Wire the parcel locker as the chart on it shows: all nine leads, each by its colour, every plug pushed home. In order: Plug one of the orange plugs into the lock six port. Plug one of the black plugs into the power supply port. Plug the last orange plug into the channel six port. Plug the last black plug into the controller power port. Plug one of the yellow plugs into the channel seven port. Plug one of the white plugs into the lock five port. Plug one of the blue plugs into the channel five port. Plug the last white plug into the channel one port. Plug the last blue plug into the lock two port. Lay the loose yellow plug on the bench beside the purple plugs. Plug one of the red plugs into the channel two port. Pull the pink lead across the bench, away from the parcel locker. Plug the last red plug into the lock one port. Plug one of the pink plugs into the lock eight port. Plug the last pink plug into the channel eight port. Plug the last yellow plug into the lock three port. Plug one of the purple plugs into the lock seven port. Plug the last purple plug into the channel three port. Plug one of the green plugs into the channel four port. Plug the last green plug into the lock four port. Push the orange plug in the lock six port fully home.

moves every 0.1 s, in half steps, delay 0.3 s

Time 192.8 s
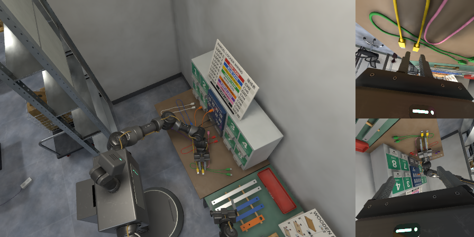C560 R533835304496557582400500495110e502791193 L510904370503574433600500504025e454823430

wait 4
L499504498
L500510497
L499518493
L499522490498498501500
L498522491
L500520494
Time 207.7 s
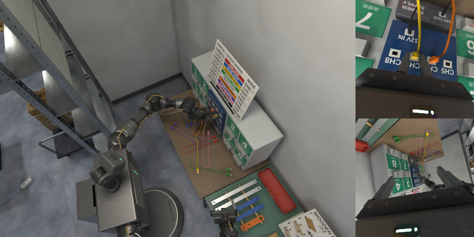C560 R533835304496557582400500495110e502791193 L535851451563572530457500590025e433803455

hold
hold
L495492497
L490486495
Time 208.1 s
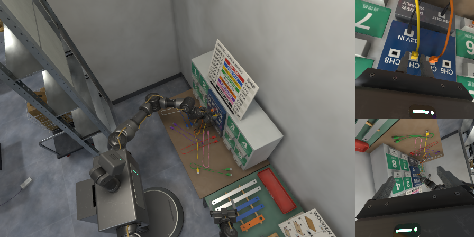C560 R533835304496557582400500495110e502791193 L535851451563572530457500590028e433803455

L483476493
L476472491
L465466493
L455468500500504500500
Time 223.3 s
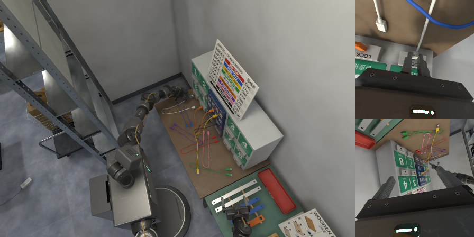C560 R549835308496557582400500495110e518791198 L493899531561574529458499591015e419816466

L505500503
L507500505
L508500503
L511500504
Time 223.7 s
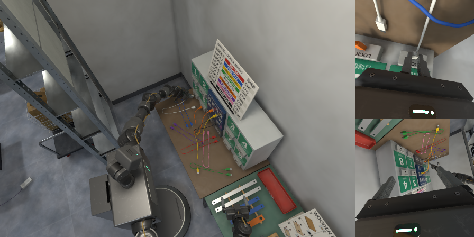C560 R549835308496557582400500495110e518791198 L494899532561574528459500591015e421817465

L511500504
L512500505
L511500504
L514500507
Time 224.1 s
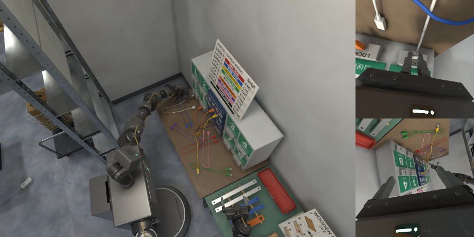C560 R549835308496557582400500495110e519791198 L495899532561574528459500591015e424817464

L515500508
L518500508
L518500508
hold
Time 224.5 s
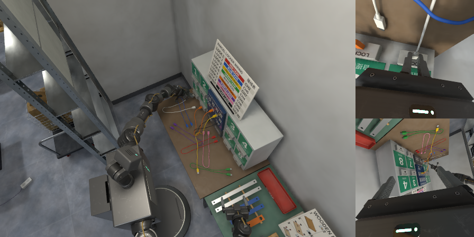C560 R549835308496557582400500495110e519791198 L496899532561575527459500591015e426817464

hold
hold
L512500505
hold
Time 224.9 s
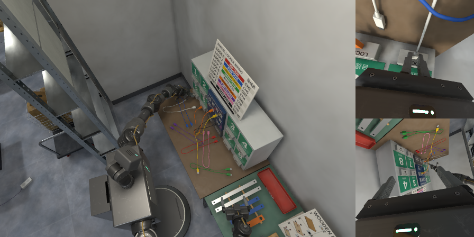C560 R549835308496557582400500495110e519791198 L497899533560575527459500591015e430818463

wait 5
L511500504
L507500502
L506500500
L502500499
L500500497
L499500496
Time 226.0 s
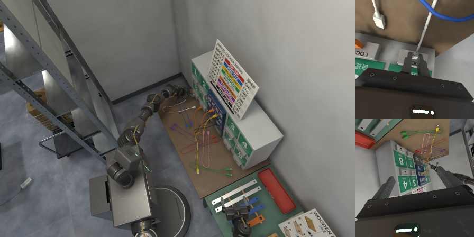C560 R549835308496557582400500495110e518791198 L497899533560575528459500591015e429818463

hold
L499498496
hold
L497498497
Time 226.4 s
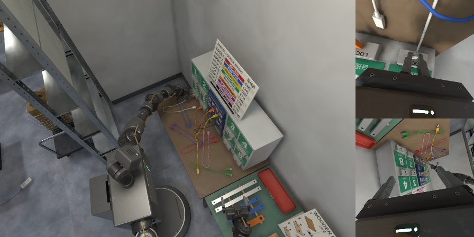C560 R549835308496557582400500495110e518791198 L497899533561574529458499591015e426817464

hold
hold
L497498497500500500500
hold
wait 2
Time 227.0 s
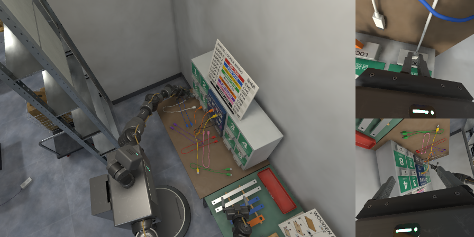C560 R549835308496557582400500495110e518791198 L497899533561574528459499591015e426817464

hold
L497498497500500500514
L497498497500500500513
hold
L497500500
hold
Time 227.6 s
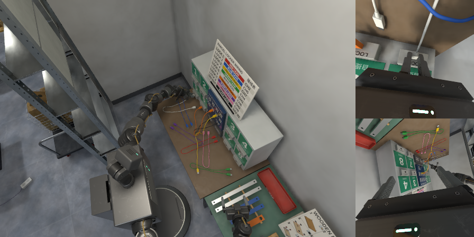C560 R549835308496557582400500495110e518791198 L496899533561574529458499591025e425818464

hold
hold
hold
hold
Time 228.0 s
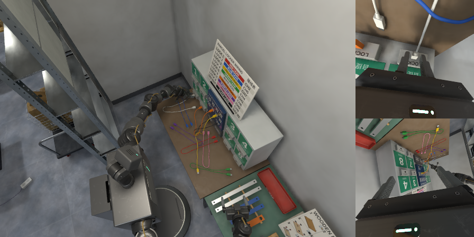C560 R549835308496557582400500495110e519791198 L496899533561574529458499591028e424817464

hold
L497494497
L493484495
L483470493
L478460490500502500500
L476454484500506500500e440452523
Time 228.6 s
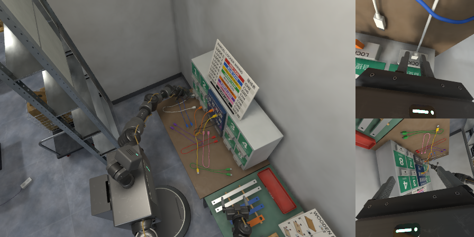C560 R549835308496557582400500495110e518791198 L496899532561574529458499591028e424817464

L479454476500510500500
L485466462500522500500
L493480453497532500504
L499492448497538500500
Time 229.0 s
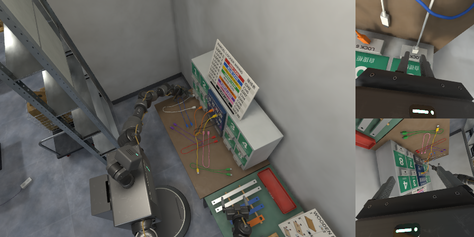C560 R549835308496557582400500495110e518791198 L493892530562574528459499591028e414811468

L502496445498540501497
L501498443500542500500
L498496443500542500500
L498496443500542500500
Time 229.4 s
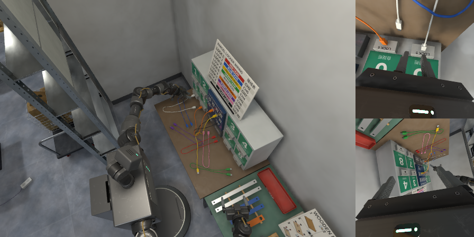C560 R549835308496557582400500495110e518792198 L491887522566574516477500597032e407805470

L498494446500540500500
L498496446500540500500
L498498446498542501500
L499506445498542501504
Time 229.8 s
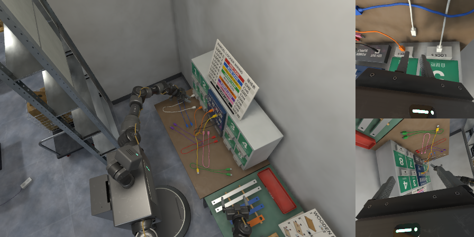C560 R549835308496557582400500495110e518791198 L491887511567574498504499600029e406803470

L502512448498542501500
L502522445500542500500
L503526449500540500497
L502530448500540500500
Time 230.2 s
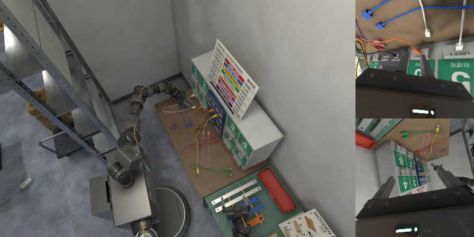C560 R549835308496557582400500495110e518791198 L490886501564574480531499595033e409802471

L503530449500542500500
L502530451500542500500
L502530451501540502500
L502528451501540502500
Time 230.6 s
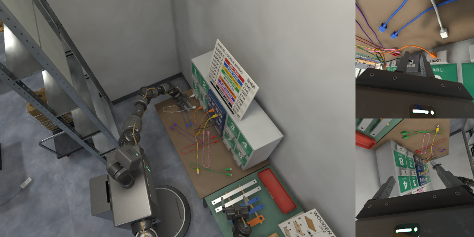C560 R549835308496557582400500495110e518791198 L491890492557574465553499585030e418805469

L499528450500538500500
L499526456498536501500
L497524463500532500500
L501520467500528500500
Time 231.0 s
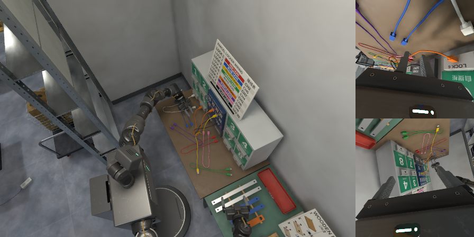C560 R549835308496557582400500495110e518791198 L491897481544575450576499565030e430808466

L498518473500522500500
L499516477500518500500
L498512483500514500500
L499508487500510500500
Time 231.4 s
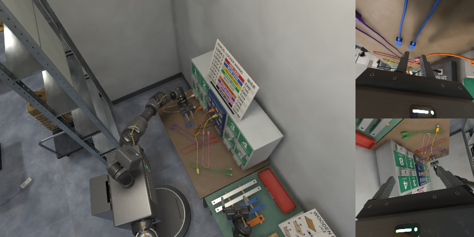C560 R549835308496557582400500495110e518791198 L491902474532574441589499546030e440811462

L499504493500506500500
hold
hold
hold
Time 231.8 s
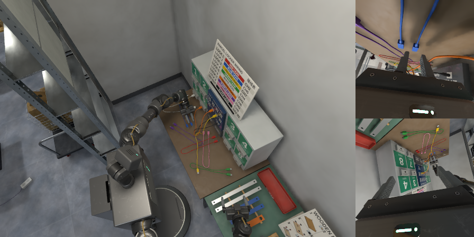C560 R549835308496557582400500495110e518791198 L491904470526574438593499538030e444813460

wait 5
L500504497
L502510496
L503520495500500503500
L503524495
L503524495
